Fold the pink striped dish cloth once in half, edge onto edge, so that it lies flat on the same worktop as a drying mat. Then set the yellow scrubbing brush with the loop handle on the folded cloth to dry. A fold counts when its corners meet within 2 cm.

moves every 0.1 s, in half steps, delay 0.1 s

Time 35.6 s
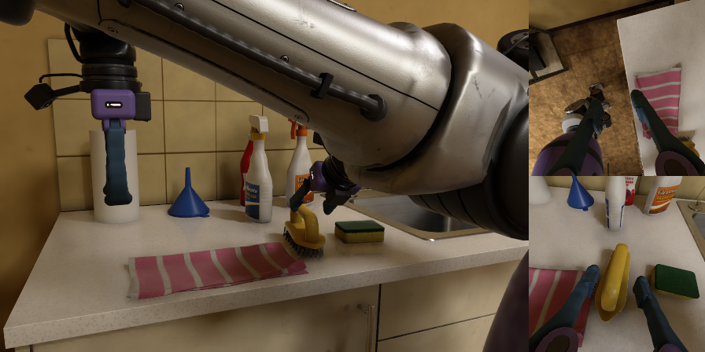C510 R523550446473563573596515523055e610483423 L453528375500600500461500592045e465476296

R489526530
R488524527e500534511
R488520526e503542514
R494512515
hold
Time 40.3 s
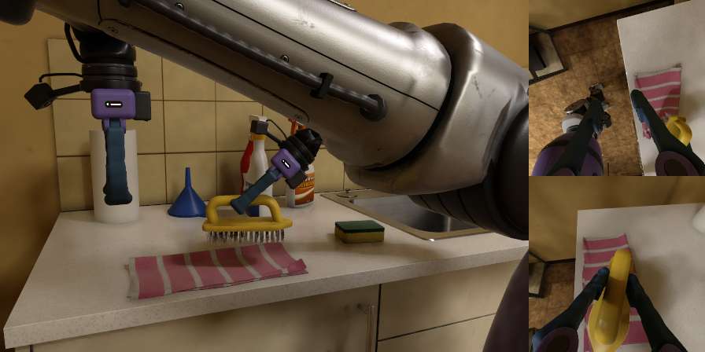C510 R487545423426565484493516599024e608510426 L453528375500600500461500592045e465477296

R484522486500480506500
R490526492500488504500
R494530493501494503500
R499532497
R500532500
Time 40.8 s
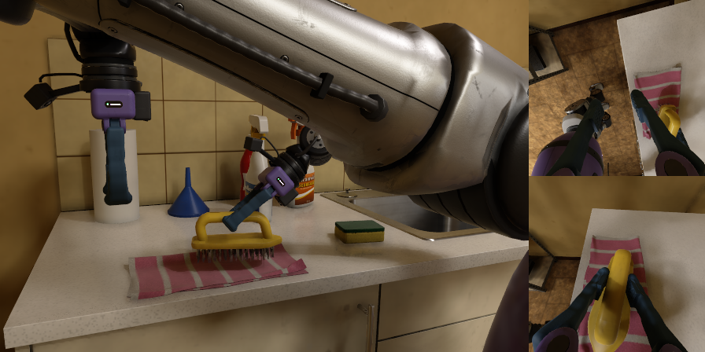C510 R484553421426563476482515597024e604517422 L453528375500600500461500592045e465477296

R501520503
R500506500
hold
hold
R500500500500500500540
R500500500500500500540
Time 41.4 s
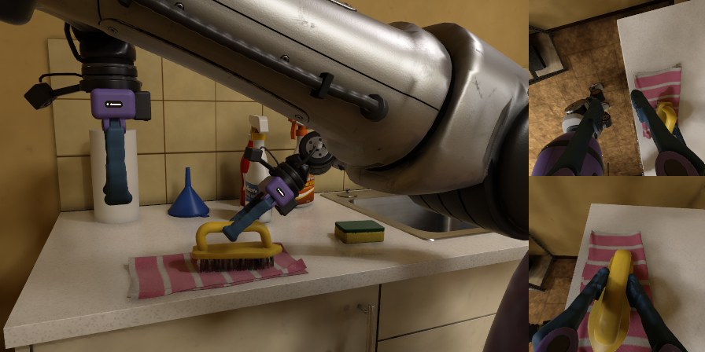C510 R484555421426563477482515597024e604519422 L453528375500600500461500592045e465477296

R500500500500500500540
R500500500500500500538
hold
hold
hold
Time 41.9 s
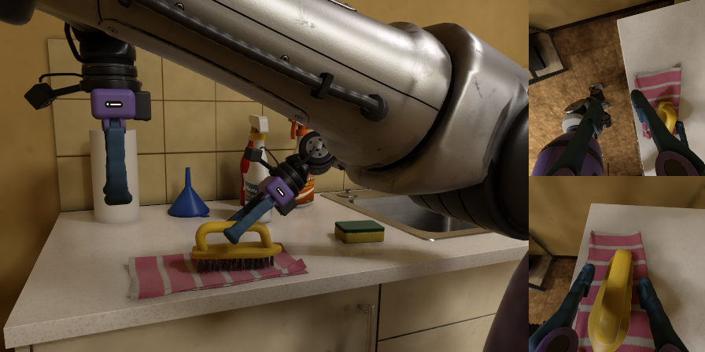C510 R484555421426563477482515597070e604519422 L453528375500600500461500592045e465477296

hold
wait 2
R521480506
R542458514
R548446520
R548442516
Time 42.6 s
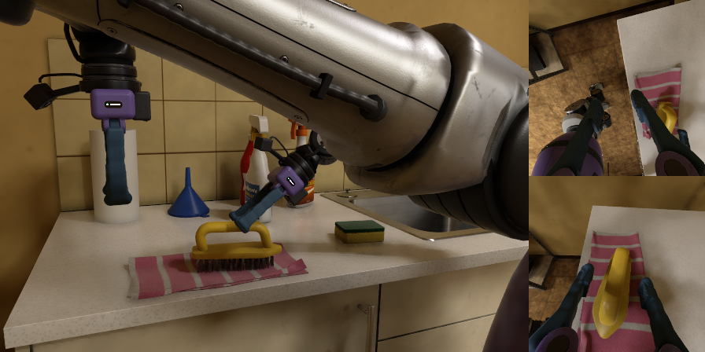C510 R491548423426563477482515597070e612514429 L453528375500600500461500592045e465477296

R550438510
R556438504
R569440498
R578442491
R581442488
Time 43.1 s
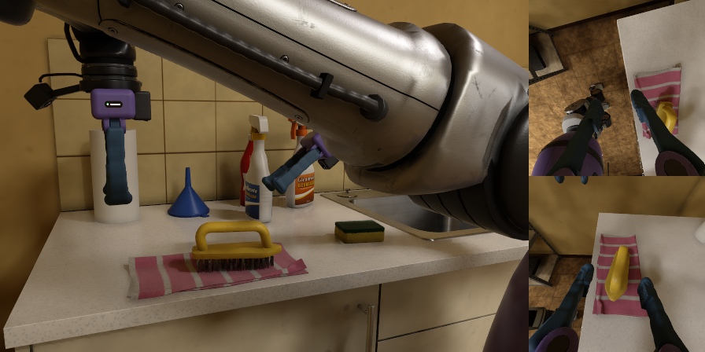C510 R509531424426563477482514597070e629504439 L453528375500600500461500592045e465477296

R574448489
R545468493
R514490497
hold
hold
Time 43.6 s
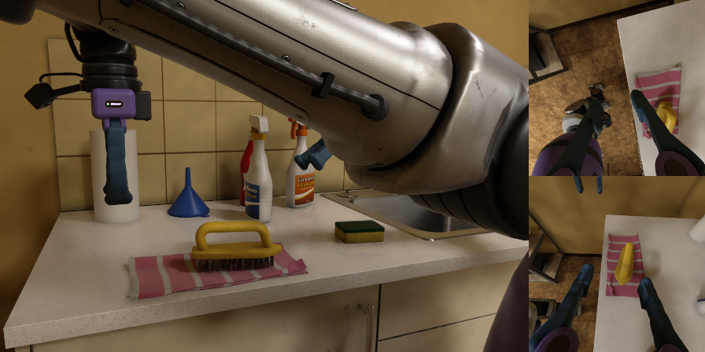C510 R519524422426563477482515597070e639500442 L453528375500600500461500592045e465477296

hold
hold
hold
hold
hold
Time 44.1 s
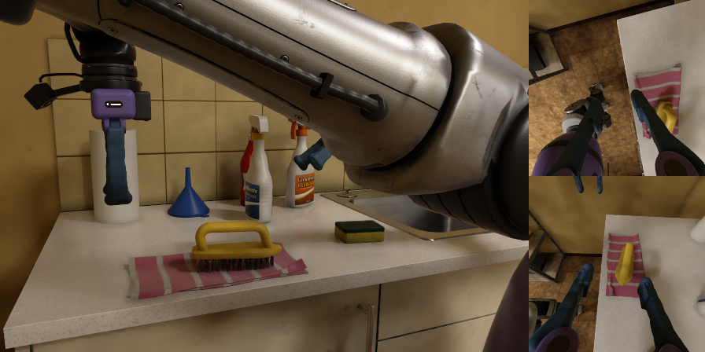C510 R519524422426563477482515597070e639500442 L453528375500600500461500592045e465477296

hold
hold
hold
hold
hold
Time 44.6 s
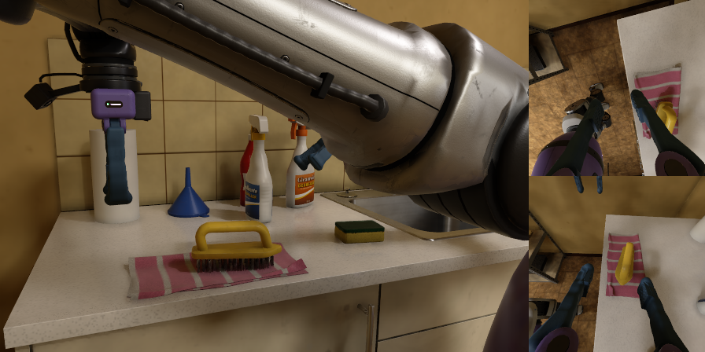C510 R519524422426563477482515597070e639500442 L453528375500600500461500592045e465477296

done
